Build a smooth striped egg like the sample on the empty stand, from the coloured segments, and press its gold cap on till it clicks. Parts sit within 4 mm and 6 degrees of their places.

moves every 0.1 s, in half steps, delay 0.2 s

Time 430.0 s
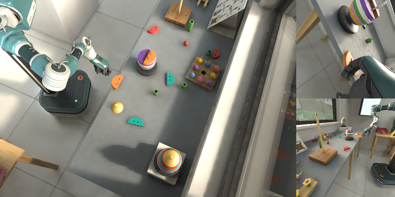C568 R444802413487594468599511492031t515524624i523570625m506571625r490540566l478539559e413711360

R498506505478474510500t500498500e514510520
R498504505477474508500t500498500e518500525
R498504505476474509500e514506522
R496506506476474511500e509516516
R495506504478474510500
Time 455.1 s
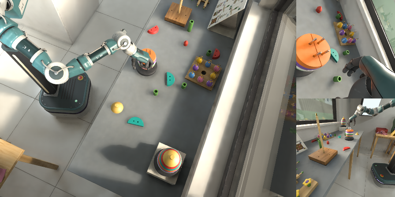C568 R503768403497597475599505509058t515510624i524584626m506583625r490540566l479539560e410722369

R515508484521522493500
R512508488517518494500
R507506492511512495500
R505504496507508497500
R501502497504504498500
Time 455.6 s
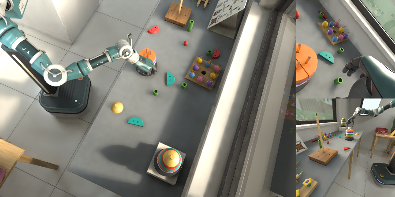C568 R508771399500600497599499487058t515510624i524584626m506583625r490540566l479539560e407725369

hold
hold
hold
B503499502
R499498503 B510495506
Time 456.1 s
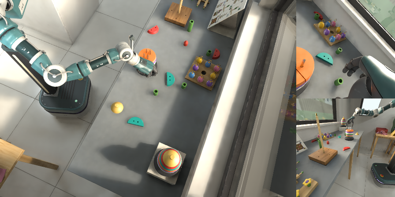C568 R509772398501600499599499485058t515510624i524584626m506583625r490540566l479539560e407726369

B521491513
B531487519
B539484524
R501500502 B542482526
B542482525
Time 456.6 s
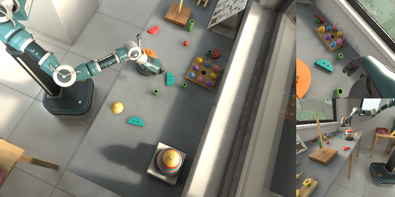C568 R524772402502600499599498490058t515510624i524584626m506583625r490540566l479539560e424726367

B539483523
B532486520
B523490515
B512495507
hold
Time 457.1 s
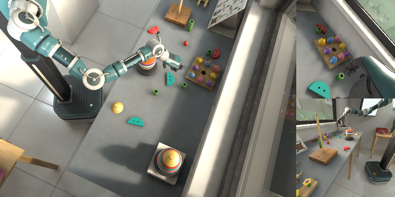C568 R547772408501600499600499498058t515510624i524584626m506583625r490540566l479539560e447726365

hold
hold
hold
hold
hold
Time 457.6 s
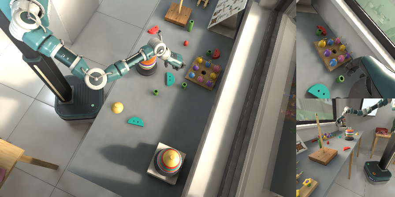C568 R547771408502600499600498498058t515510624i524584626m506583625r490540566l479539560e451726365

hold
hold
hold
hold
R499512503
R499528503
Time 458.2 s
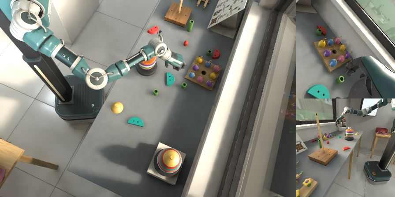C568 R548771408502600499600498498058t515510624i524584626m506583625r490540566l479539560e451726365

R497544503
R497554503
R497570503
R497582503
R496576502
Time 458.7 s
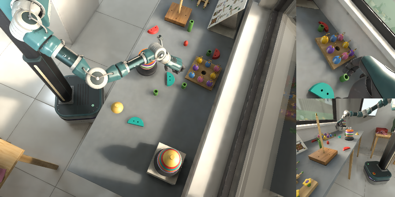C568 R548783409501600499600499499058t515510624i524584626m506583625r490540566l479539560e450729368

R496564502
R498546501
R496532502
R498514501
R497504503
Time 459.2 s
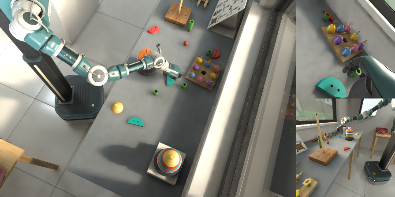C568 R548800409501600499600499498058t515510624i524584626m506583625r490540566l479539560e449735374

R498498501
hold
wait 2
R497500503
R497504503
R497508503503498501500
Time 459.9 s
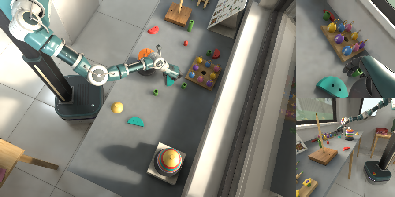C568 R548802409502600499600498498058t515510624i524584626m506583625r490540566l479539560e449735375

R499508503
R499508503
R499508503
R497508503
R497510503
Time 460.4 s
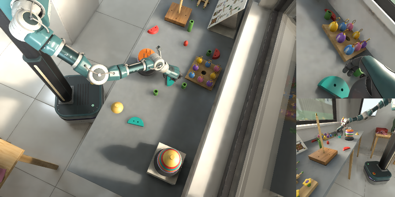C568 R548804409501600501600499499058t515510624i524584626m506583625r490540566l479539560e449736376

R496510502
R496508502
R498508501
R498510501
R496508502
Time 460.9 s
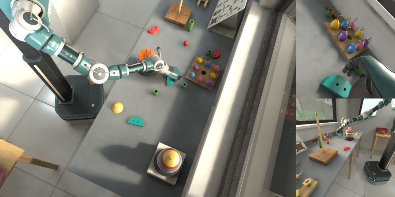C568 R548807409501600501600499499058t515510624i524584626m506583625r490540566l479539560e449736378

R496506502
hold
R497502503
hold
R498500501
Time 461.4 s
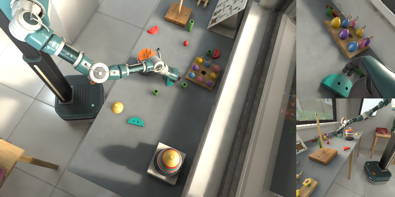C568 R548809409501600501600499499058t515510624i524584626m506583625r490540566l479539560e449737379

R498500501
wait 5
R496498502
hold
hold
R496496500t500503500i500499500m500498500
Rt500506500i500493500m500493500
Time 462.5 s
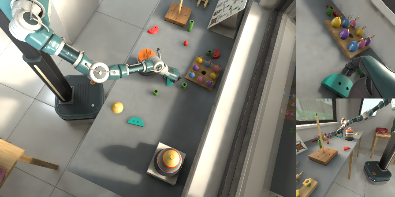C568 R548810409501600501600499499058t515510624i524584626m506583625r490540566l479539560e449737380

Rt500506500i500489500m500490500
Rt500505500i500495500m500495500
R496498502t500504500i500495500m500495500
Rt500504500
Rt500499500i500499500m500499500
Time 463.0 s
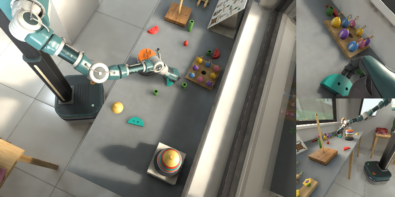C568 R548810409501600501600499499044t515517624i524575626m506575625r490540566l479539560e449737379

Rt500504499i500498499m500498499r500500499l500500499
Rt500506499i499497499r500500497l500500497
Rt500507499m500497499
Ri500497500r500500497
Rr500500497l500500498
Rl500501498
Rr500501497
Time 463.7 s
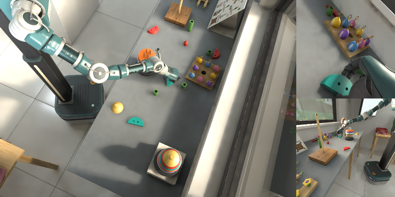C568 R548810409501600501600499499041t515518624i524574625m506574625r490540563l479539557e449737379

hold
Rt501506500l500501499
hold
hold
R496498500500496500500
R495500498499492498500
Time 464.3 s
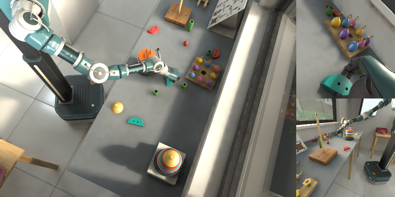C568 R548809409501600501600499499041t515518625i524574626m506574625r490541559l478541554e449737379

R493500494499488498500
R491500491500482500500
R489500490500476500500e502488479
R486500489500474500500
R485500487500472500500
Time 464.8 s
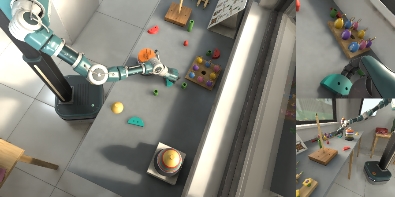C568 R547809408502600501600498509041t515518625i524574626m506574625r490541559l478541554e448737376

R483500488500472500500
R482498489498472501500
R478500490500470500500
R476500491500470500500
R475500494500472500500
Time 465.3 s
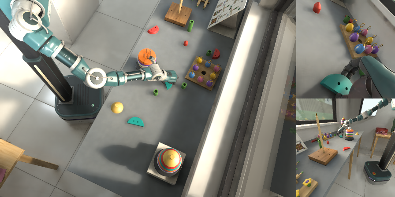C568 R544809404502600500593498537041t515518625i524574626m506574625r490541559l478541554e446734368

R472500495500472500500
R469500499500470500500
R469500499501470502500
R467500500501472502500
R465498501500472500500
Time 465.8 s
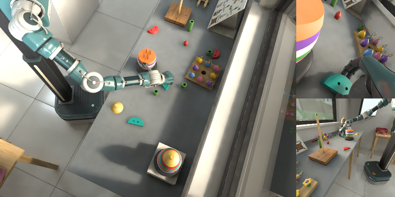C568 R538809402502600501581498559041t515518625i524574626m506574625r490541559l478541554e444734365

R467498500498472501500
R471500500498476501500
R477500502500480500500
R482498499501484502500
R487498500501488502500
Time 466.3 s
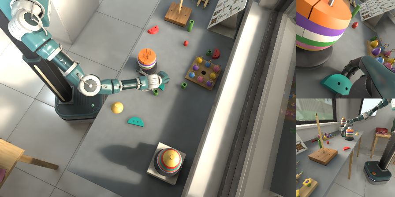C568 R530809402501600501563498577041t515518625i524574626m506574625r490541559l478541554e441735361

hold
hold
hold
R494500501500496500500
R489500501500492500500
R484500499497486499500
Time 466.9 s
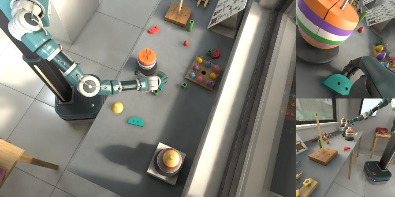C568 R527809401501600502556498583041t515518625i524574626m506574625r490541559l478541554e441735361

R481500498497482499500
R479500497500478500500
R473500495500474500500
R473500495500470500500
R473500495500470500500
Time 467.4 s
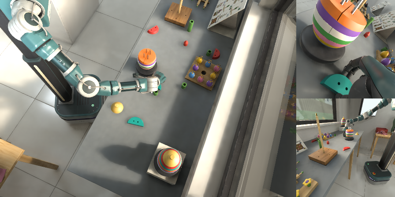C568 R523809400501600502542498591041t515518625i524574626m506574625r490541559l478541554e440735360

R475500494500472500500
R474500492498472501500
R473500495498472501500
R473500495500472500500e510492502
R470500496501470502500e509492500
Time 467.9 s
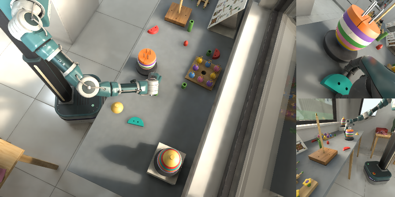C568 R517809398501600502518498598041t515518625i524574626m506574625r490541559l478541554e440735360

R465500496498470501500e504496498
R461500500498472501500
R454500506500474500500
R450500510500478500500
R448500515498482501500
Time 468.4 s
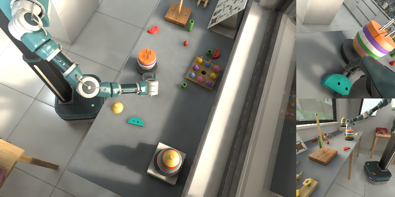C568 R509809397500600502491498600041t515518625i524574626m506574625r490541559l478541554e440734358

R447500520498488501500
R451500522500492500500
R452500524
R453500528
R454500530
